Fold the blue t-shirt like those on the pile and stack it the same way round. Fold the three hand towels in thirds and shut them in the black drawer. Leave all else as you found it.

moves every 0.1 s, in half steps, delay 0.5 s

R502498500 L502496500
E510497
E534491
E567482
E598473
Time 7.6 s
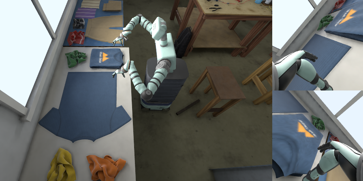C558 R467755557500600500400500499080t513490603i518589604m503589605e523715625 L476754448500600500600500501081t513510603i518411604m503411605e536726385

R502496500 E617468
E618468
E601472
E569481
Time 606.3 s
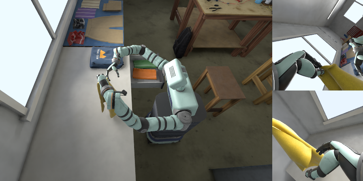C558 R472701403536531412409531474060t513503604i518575605m504576605e527712494 L461655364464574556541567438000t514468605i518457606m504461605e523699316

hold
hold
hold
hold
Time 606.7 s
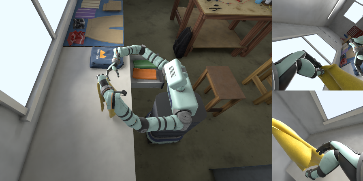C558 R472701403536531412409531474060t513503604i518575605m504576605e527712494 L461655364464574556541567438000t514468605i518457606m504461605e523699316

hold
hold
hold
hold
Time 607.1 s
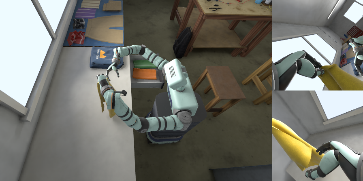C558 R472701403536531412409531474060t513503604i518575605m504576605e527712494 L461655364464574556541567438000t514468605i518457606m504461605e523699316

hold
hold
hold
hold
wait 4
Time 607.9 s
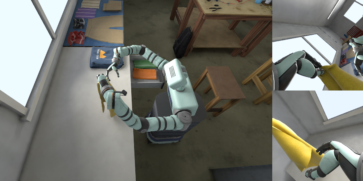C558 R472701403536531412409531474060t513503604i518575605m504576605e527712494 L461655364464574556541567438000t514468605i518457606m504461605e523699316

hold
hold
hold
hold
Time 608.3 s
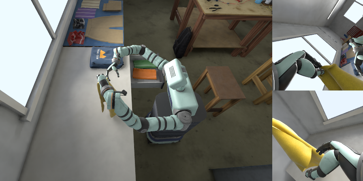C558 R472701403536531412409531474060t513503604i518575605m504576605e527712494 L461655364464574556541567438000t514468605i518457606m504461605e523699316

R490480495498498504500t500507500i500495500m500494500
R479462490493498508500i500490500m500489500
R475454484491498509500t500507500i500489500m500489500
R475452480489500511500t500505500i500495500m500495500
R478452478489500513500t500505500i500497500m500497500
R480454476489498513500
R484456473487498511500t500506500i500494499m500497500
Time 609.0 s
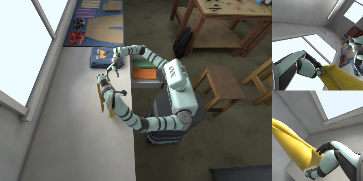C558 R470698403536530412408529472053t513506604i518572606m504572605e525711492 L461655364464574556541567438000t514468605i518457606m504461605e523699316

R488462471487500511500t500501500i500499500m500499500
R492466469487500513500i500501500m500501500
R497470468487498513500t500499500m500501500
R498476468489498511500
